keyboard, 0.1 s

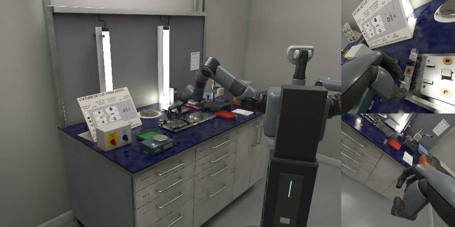R 895 558 1803, 0 100 0, -66 0 75, 10, tips 17 28 108, 26 65 109, 6 44 75, -13 40 67. L 28 633 1796, 0 100 1, 100 0 -1, 33, tips 17 -20 124, 26 -70 125, 6 -69 125, -13 -40 67. Base. Camera 733, 0 32 95, 100 0 0

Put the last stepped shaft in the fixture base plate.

R> x1 L> a3 f2 s14 q4 x5 thumb 0 -7 -1 index 0 6 -1 middle 0 5 -1
